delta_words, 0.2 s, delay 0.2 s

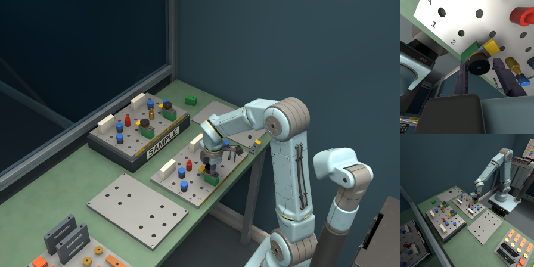R 83 1120 1092, 0 100 0, -40 0 92, 44. Base. Camera 2070, 2 66 75, 100 -4 0

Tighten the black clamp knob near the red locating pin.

R right 9 away 9 ccw 37
